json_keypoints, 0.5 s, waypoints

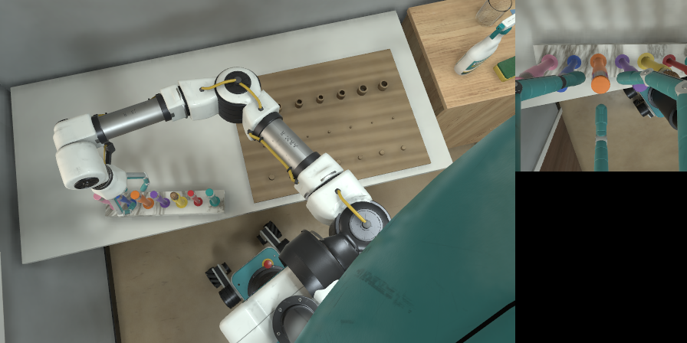R 467 142 188, -1 -4 -100, -92 -40 3, 43, tips 0 -28 199, 24 15 199, -24 14 199. Base. Camera 91 1 1212, 20 -16 -97, -62 -79 0
{"arm": {"points": [468.3, 146.7, 307.8, 496.1, 154.5, 187.1, 438.0, 129.3, 188.7], "thumb": [0.0, -28.4, 199.4], "index": [23.8, 14.5, 199.0], "middle": [-24.1, 14.2, 199.2]}, "base": [0.0, 0.0, 0.000]}

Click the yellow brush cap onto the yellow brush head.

{"arm": {"points": [468.8, 143.1, 323.5, 496.6, 150.7, 202.7, 438.4, 125.5, 204.4], "thumb": [0.0, -28.3, 199.4], "index": [23.6, 14.5, 199.1], "middle": [-23.4, 14.0, 199.4]}, "base": [0.0, -0.1, 0.000]}
